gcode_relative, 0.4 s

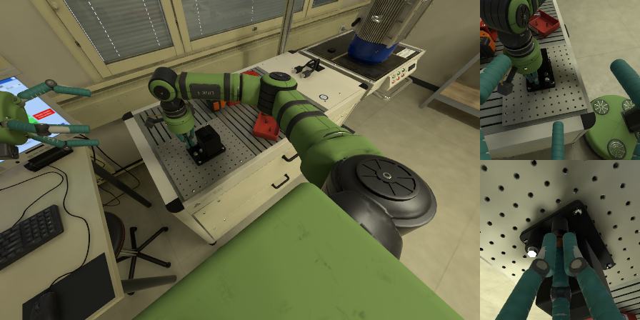R 525 -122 65, 0 0 -100, 100 1 0, 9. L 466 43 305, -17 -89 -43, -92 -2 39, 102. Camera 107 -43 521, 45 -34 -83, -60 -80 0

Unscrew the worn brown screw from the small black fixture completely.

T1 G91 G1 X0.0 Y0.0 Z0.1 A0.0 B0.0 C46.0 S0.0
